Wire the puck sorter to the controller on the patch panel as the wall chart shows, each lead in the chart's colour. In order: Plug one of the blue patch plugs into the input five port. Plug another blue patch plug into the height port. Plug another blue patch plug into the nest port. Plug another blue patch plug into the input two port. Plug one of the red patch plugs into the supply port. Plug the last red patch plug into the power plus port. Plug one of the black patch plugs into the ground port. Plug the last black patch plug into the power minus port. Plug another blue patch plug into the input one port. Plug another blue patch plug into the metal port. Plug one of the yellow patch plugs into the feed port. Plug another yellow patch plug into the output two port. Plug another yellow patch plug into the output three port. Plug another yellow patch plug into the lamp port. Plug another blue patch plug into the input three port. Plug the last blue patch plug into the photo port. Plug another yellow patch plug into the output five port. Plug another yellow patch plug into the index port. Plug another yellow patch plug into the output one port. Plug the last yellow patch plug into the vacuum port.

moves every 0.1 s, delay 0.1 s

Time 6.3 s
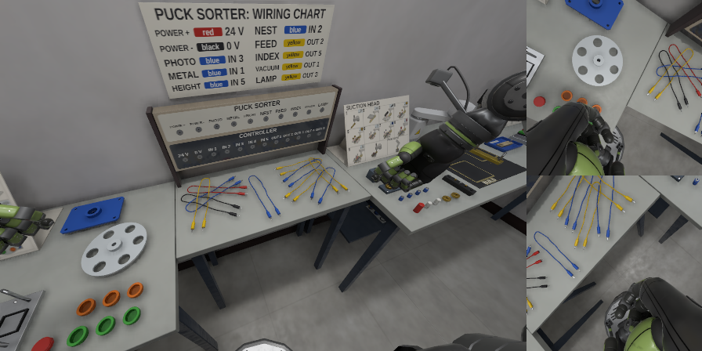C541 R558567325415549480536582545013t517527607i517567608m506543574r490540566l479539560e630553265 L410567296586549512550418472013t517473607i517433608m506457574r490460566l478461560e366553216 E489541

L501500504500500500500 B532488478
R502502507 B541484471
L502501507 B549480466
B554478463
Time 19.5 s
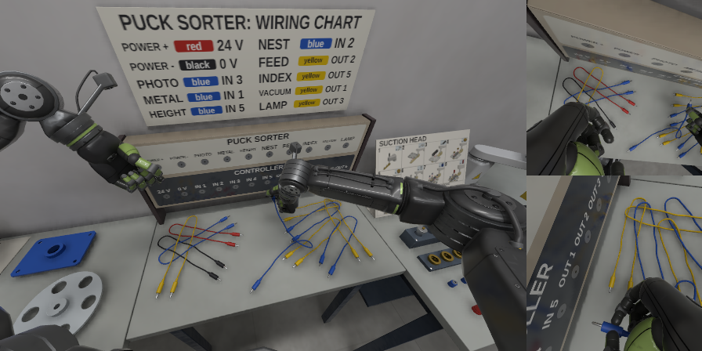C540 R506616361436565540575564516001t517534607i518556609m506545562r490543556l478542551e579562297 L445567326584549476534418454013t517473607i517433608m506457574r490460566l478461560e372553268 E513540

R496501512t500510495i502489493
R499500505t500508496i501491494
Ri496492495
Rt503508496m500500501
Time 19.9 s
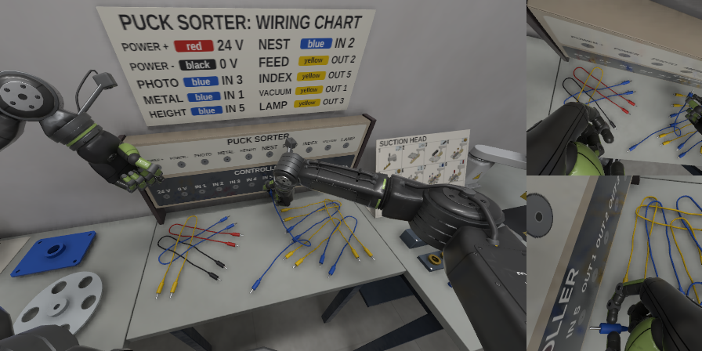C540 R504617366436565540575564516001t515534607i523555608m506545562r490543556l478542551e576563297 L445567326584549476534418454013t517473607i517433608m506457574r490460566l478461560e372553268 E513540

R501499499i500492495
hold
hold
R500500502
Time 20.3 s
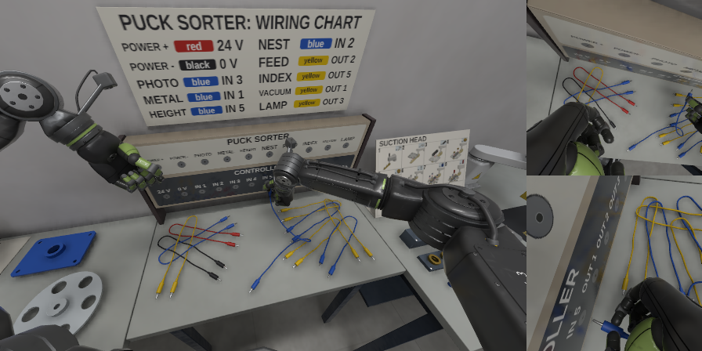C540 R504617366436565540575564516001t516534606i519556608m506545563r490543556l478542551e576563297 L445567326584549476534418454013t517473607i517433608m506457574r490460566l478461560e372553268 E513540

R499500504
R499500506
R499500506
R499500505
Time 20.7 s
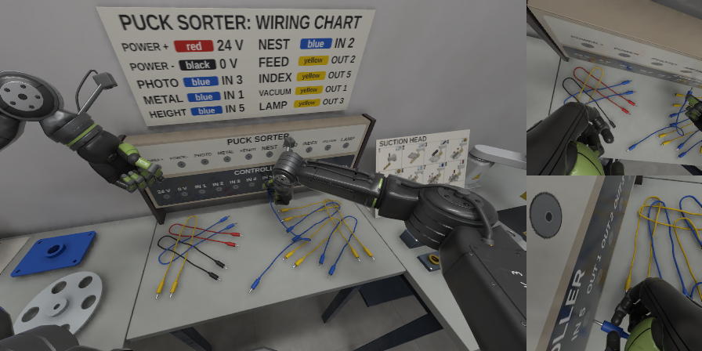C540 R503617368436565540575564516001t516534606i519556608m506545563r490543556l478542551e574563298 L445567326584549476534418454013t517473607i517433608m506457574r490460566l478461560e372553268 E513540

R499499504
R501497504501500500500
R501496504
R502495505t502509496i502491494
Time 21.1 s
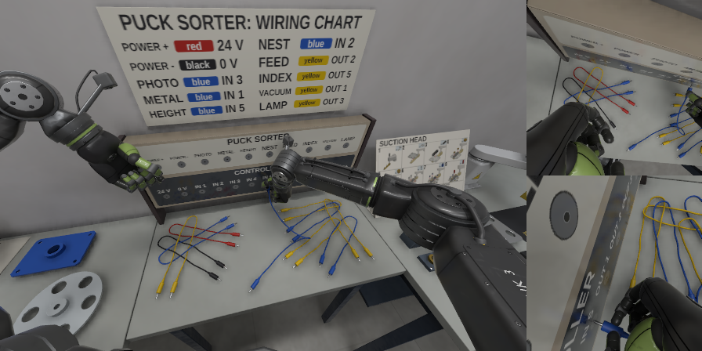C540 R503617371436565540575564516001t516534606i519556608m506545563r490543556l478542551e573563298 L445567326584549476534418454013t517473607i517433608m506457574r490460566l478461560e372553268 E513540

R502495505501499501500t502511495i502489493
R502496504t503512493i502487491
Rt503514493i502485490
R500497501501500500500t504515491i502484488
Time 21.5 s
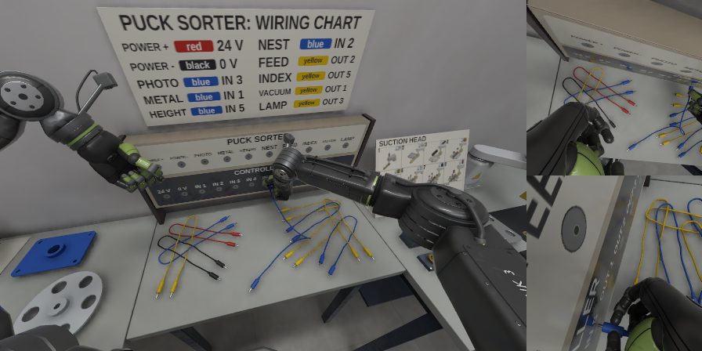C540 R503617372435565540575564517001t516535606i520556609m506545563r490543556l478542551e572563298 L445567326584549476534418454013t517473607i517433608m506457574r490460566l478461560e372553268 E513540

Rt504517490i502483487
hold
Rt504517491
hold
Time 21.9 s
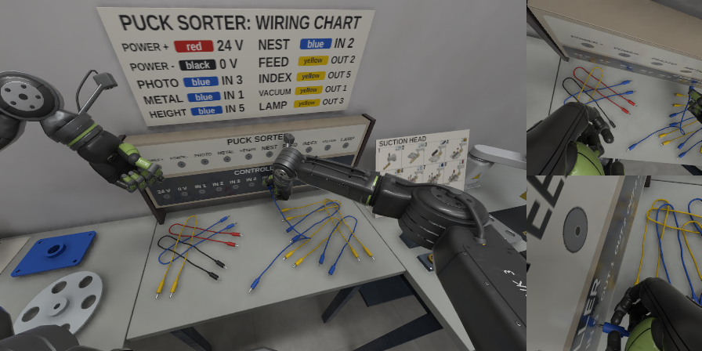C540 R503617372435565540575564518001t516535606i519556609m506545563r490543556l478542551e572563298 L445567326584549476534418454013t517473607i517433608m506457574r490460566l478461560e372553268 E513540

hold
hold
R499497503498503500500
R498497505497505499500
R498496508
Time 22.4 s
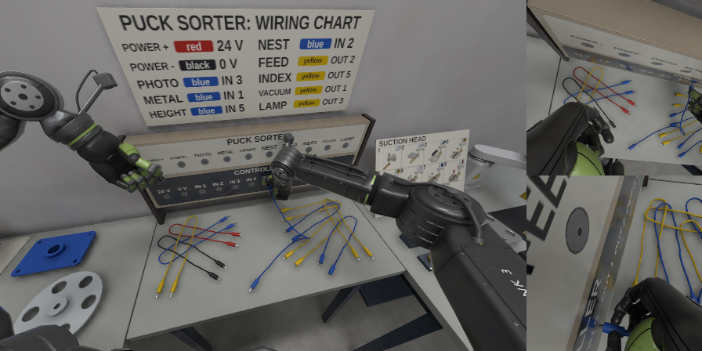C540 R503617373437566541576564513001t516535606i519556609m506545563r490543556l478542551e570563299 L445567326584549476534418454013t517473607i517433608m506457574r490460566l478461560e371553269 E513540

R498496509500501500500
R498497509
R498499506
R499499507
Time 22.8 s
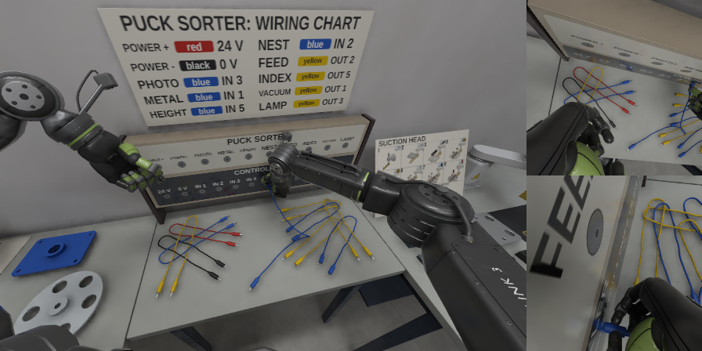C540 R502617375438567541576564512001t515535606i519557609m506545563r490543556l478542551e567563300 L445567326584549476534418454013t517473607i517433608m506457574r490460566l478461560e372553269 E513540

R500499507
R500498508
R499497508e493495502
hold
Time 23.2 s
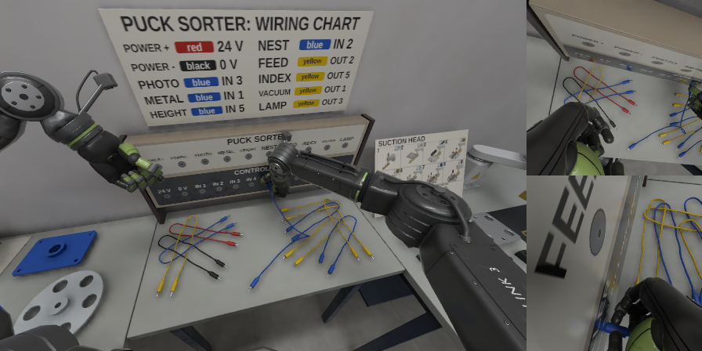C540 R502617376438567541576564512001t514535605i519557609m506545563r490543556l478542551e566563301 L445567327584549476534418454013t517473607i517433608m506457574r490460566l478461560e372553269 E513540

R500498506
R501498502
R502498498
R502498497500500500500
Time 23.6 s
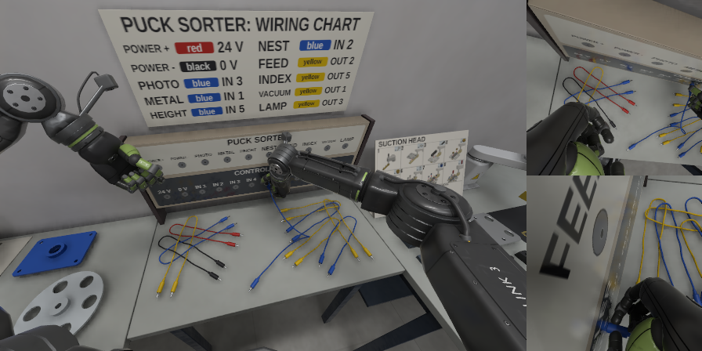C540 R503617375438566541576564512001t514535606i519557609m506545563r490543556l478542551e568563300 L445568326584549476534418454013t517473607i517433608m506457574r490460566l478461560e372553269 E513540

hold
hold
Rt505515491i503484489
Rt504510494i502488492m500500499r500501499l500500499
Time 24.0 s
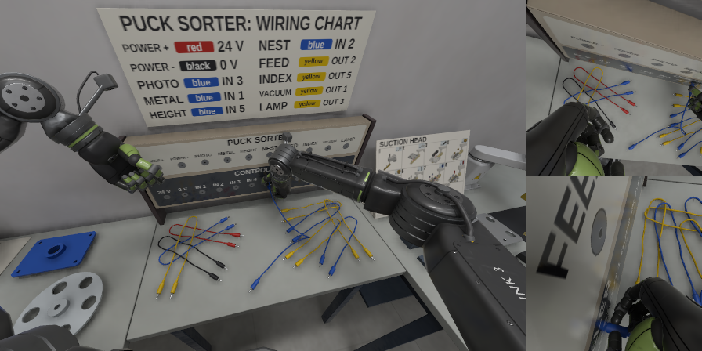C540 R503617374438566541576564512001t515535606i519556609m506545563r490543556l478542551e568563299 L445568326584549476534418454013t517473607i517433608m506457574r490460566l478461560e372553268 E513540

R501497500t503509495i501490493
R501498501t503507496i502491495
R501498502t503509496i502490494l500500501
R501498503t502508496i502491495r500500501l500500501
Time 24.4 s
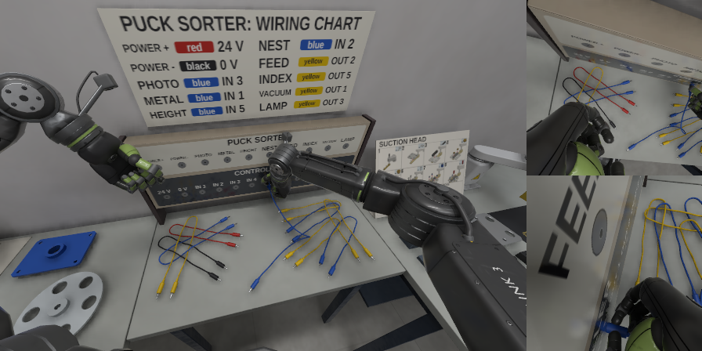C540 R503617375438567541576564512001t515535606i518556609m506545562r490544555l478542550e568563300 L445568326584549476534418454013t517473607i517433608m506457574r490460566l478461560e372553268 E513540

Rt501503499i501497499r500499500
Rt500499500i500501500r500500499l500500499
Rt500496502i499503500r500500499l500500499
Rt501494501i499505499
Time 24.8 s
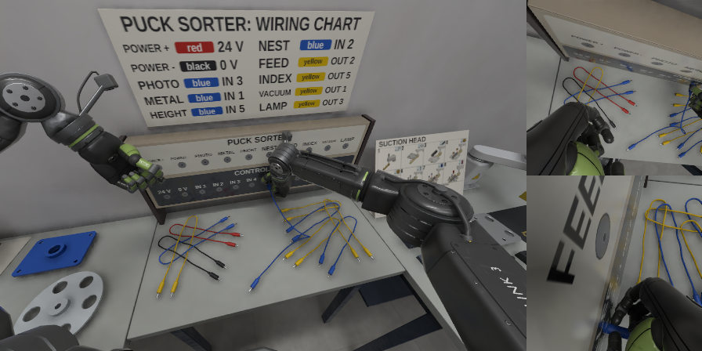C540 R503617376438566541576564512002t515534606i518557608m506545562r490544555l477542550e567563300 L445568326584549476534418454013t517473607i517433608m506457574r490460566l478461560e372553268 E513540

Rt501492499i498512499m500499505r500497503l500500503
Rt502494500i499513499m500499506r500498506l502497504
Rt502498500r500498508l501498504
Rt502499501i500502500m500500506r500499506l501498506
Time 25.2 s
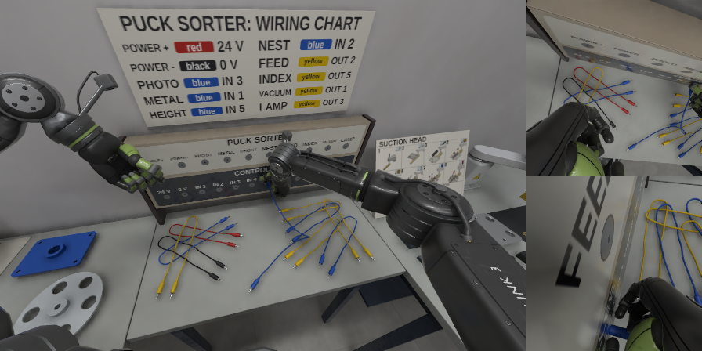C540 R503617376438566541576564512016t516527606i517571607m506544568r490541561l478540554e567563299 L445568326584549476534418454013t517473607i517433608m506457574r490460566l478461560e372553268 E513540

R502497497i500498501m500500506r500500504
R504494496t501497500i500498500r500500502
R508490490500500499500i500499500m500500503r500500502l500500502
R512486483500499497500t500498500i500502500
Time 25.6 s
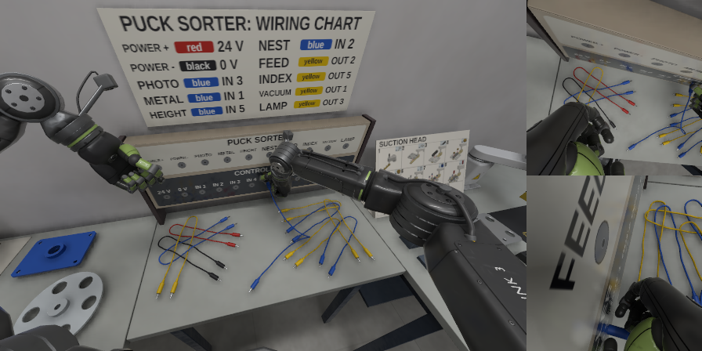C540 R504615374438567541576563512017t517525606i517569607m506544573r490541564l478539558e570562299 L445568326584549476534418454013t517473607i517433608m506457574r490460566l478461560e372553268 E513540

R515482476501497495500r500500502
R515481471502493494500l501500501
R511484472502485492500r500500501e522484493 Le500501500
R506489476503477491500e518486494
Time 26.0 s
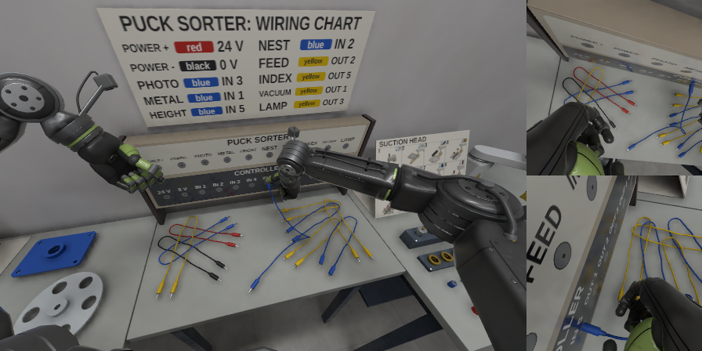C540 R510608363440571536580556523018t517524607i517571608m506544574r490541566l479539559e580556296 L445568326584549476534418454013t517473607i517433608m506457574r490460566l478461560e372553268 E513540

R502493481504469491500e518492493
R500495484505464492500t500501500i500499500e517496493
R498496485506462492500e517496492
R497496485507462493500e516497492
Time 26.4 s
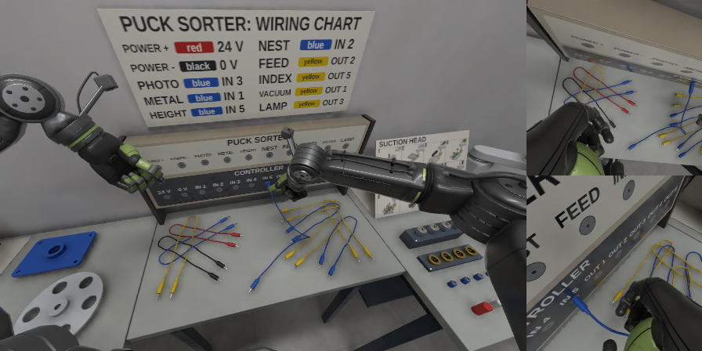C540 R509606355438577510564543563018t517524607i517570608m506544574r490541566l479539560e588552293 L445567326584549476534418454013t517473607i517433608m506457574r490460566l478461560e372553268 E513540

R497495485509462495500i500499500
R497496485509461496500
R496500482509461497500t500503499i500497499m500500499r500500499l500500499
R495505478510462499500t499500500i499500500m500500501r500499500l499500500e515509491
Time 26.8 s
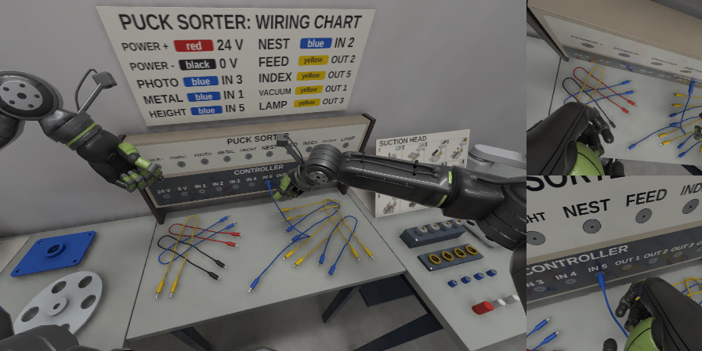C540 R508605348444582486521530593016t517525606i517569607m506544574r490541566l479539559e595554290 L445567326584549476534418454013t517473607i517433608m506457574r490460566l478461560e372553268 E513540

R493516470510462500500t500502499i500498499m500499500r500500499l500500499
R490526462510462501500t500499500i500500501m500500501r500500501l500500501
R488536455510462503500t500502499i500497499m500500499r500500499l501500500
R488539452509463504500t500499500i500500501m500500501r500500501
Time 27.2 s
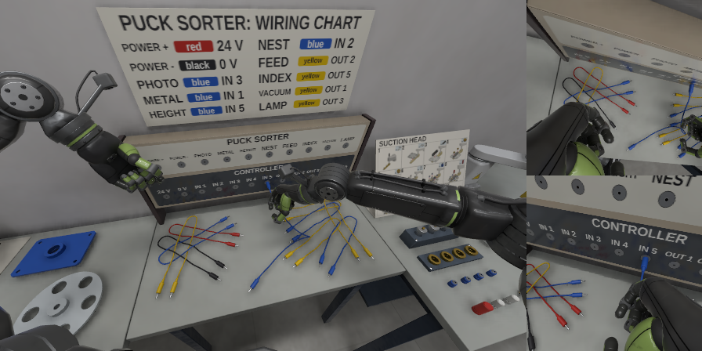C540 R503618330457584468460514591014t517527606i517567607m506544574r490540566l479539559e600563286 L445567326584549476534418454013t517473607i517433608m506457574r490460566l478461560e372553268 E513540

R488541452508464505500t500500501m500500501e501534493
R487540454507466506500t500500501m500500501e497534494
R488535461506473505500
R489529470504481504500i500499500
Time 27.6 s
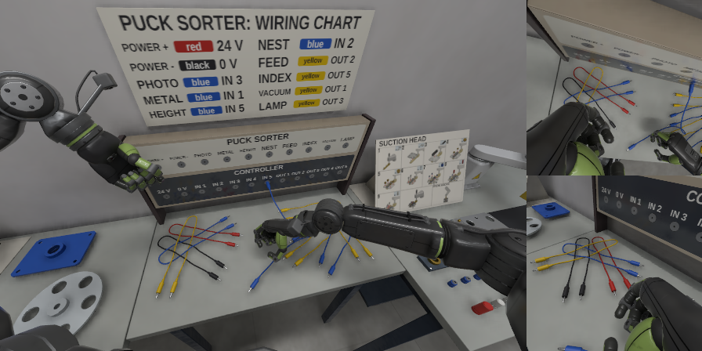C540 R499633313466585460427503568014t517527607i517568608m506543575r490540566l479539559e600577283 L445567326584549476534418454013t517473607i517433608m506457574r490460566l478461560e371553268 E513540

R493521481502489503500
R497514490
R499506496
R500501498
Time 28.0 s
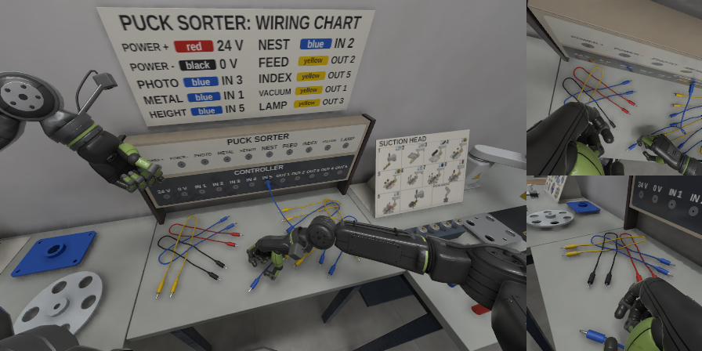C540 R496640308468585458421500561013t517527607i517567608m506543575r490540566l479539559e598583282 L445567326584549476534418454013t517473607i517433608m506457574r490460566l478461560e372553268 E513540

hold
hold
R499503496
R497507493
R495513490500499500500
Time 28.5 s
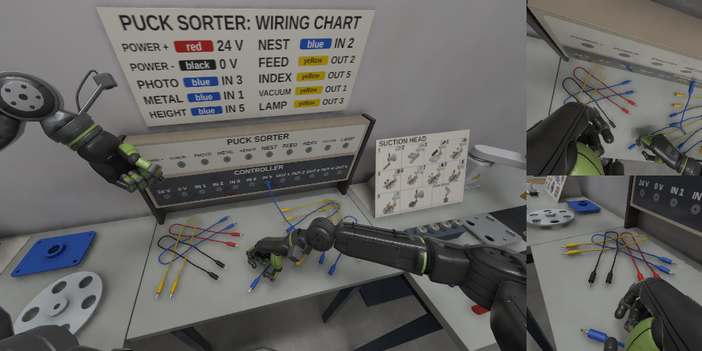C540 R496641307468585458421500561013t517527607i517567608m506543575r490540566l479539559e598584282 L445567326584549476534418454013t517473607i517433608m506457574r490460566l478461560e372553268 E513540

R494517489
R495517491
R497515495e495505501
R499510498e496503501
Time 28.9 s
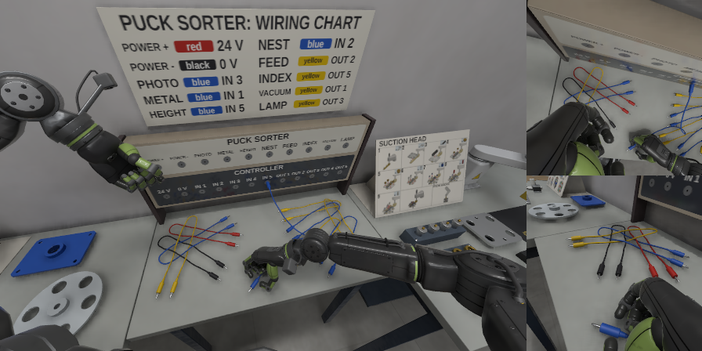C540 R493649304468585457420500560013t517527607i517567608m506543575r490540566l479539559e596588281 L445567326584549476534418454013t517473607i517433608m506457574r490460566l478461560e372553268 E513540

R500506499
hold
R501500499
Rt501505500i501495500
